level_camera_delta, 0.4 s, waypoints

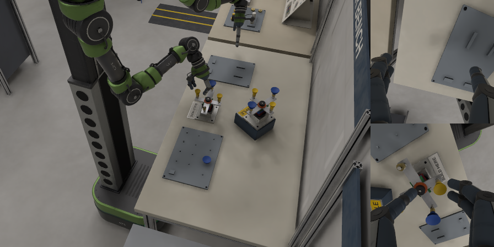R 74 1192 1228, -2 100 3, -78 -3 62, 51, tips 0 -34 146, 12 34 147, -12 33 147. L 304 1233 1702, 0 100 0, -6 0 -100, 126, tips 0 75 146, 12 -74 146, -12 -74 146. Base. Camera 1374, 1 76 65, 100 -1 0

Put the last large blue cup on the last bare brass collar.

R520525328499519499501t500500500i500501500m500501500 L500500499t500500500i500500500m500500500 B500500500
